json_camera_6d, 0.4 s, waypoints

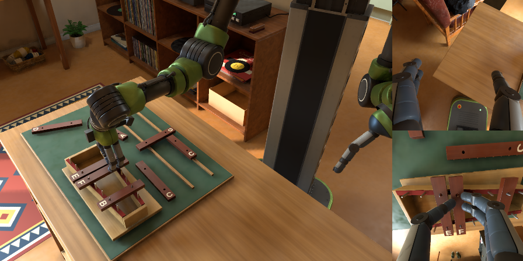R -236 89 920, 2 78 62, 65 46 -61, 9, tips 0 -12 143, 12 15 146, -12 15 146. L 374 97 683, -24 96 12, -91 -27 32, 126, tips 0 75 145, 12 -74 147, -12 -74 147. Base. Camera 752, 0 -76 -65
{"right": {"position": [-0.236, 0.089, 0.920], "rotation": [0.763, -0.415, 0.495, 0.646, 0.463, -0.607], "gripper": 0.009, "thumb": [0.000, -0.012, 0.143], "index": [0.012, 0.015, 0.146], "middle": [-0.012, 0.015, 0.146]}, "left": {"position": [0.374, 0.097, 0.683], "rotation": [-0.336, 0.028, -0.942, -0.910, -0.268, 0.316], "gripper": 0.126, "thumb": [0.000, 0.075, 0.145], "index": [0.012, -0.074, 0.147], "middle": [-0.012, -0.074, 0.147]}, "base": [0.000, 0.000, 0.000]}

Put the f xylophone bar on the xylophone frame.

{"right": {"position": [-0.221, 0.065, 0.900], "rotation": [0.609, -0.358, 0.708, 0.784, 0.410, -0.467], "gripper": 0.023, "thumb": [0.000, -0.020, 0.146], "index": [0.012, 0.019, 0.147], "middle": [-0.012, 0.019, 0.147]}, "left": {"position": [0.374, 0.097, 0.683], "rotation": [-0.335, 0.028, -0.942, -0.910, -0.268, 0.316], "gripper": 0.126, "thumb": [0.000, 0.075, 0.145], "index": [0.012, -0.074, 0.147], "middle": [-0.012, -0.074, 0.147]}, "base": [0.000, 0.000, 0.000]}
